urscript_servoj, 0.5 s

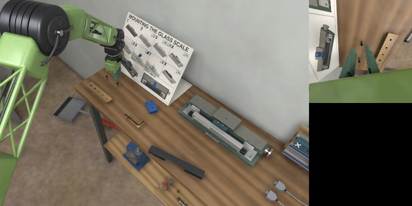R joints 2 56 78 0 46 91, 1020 -32 950, 0 0 -100, -100 4 0, 25. Torso joints 755. Base. Camera 226 -444 1851, 60 17 -78, 27 -96 0
servoj([0.0330, 0.9819, 1.3629, 0.0008, 0.7961, 1.5818])
rq_move(195)
set_torso([0.755])
set_base([0.000, 0.000, 0.0000])

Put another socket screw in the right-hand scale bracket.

servoj([0.0341, 1.0069, 1.3722, 0.0007, 0.7620, 1.5092])
set_base([0.000, 0.000, 0.0001])
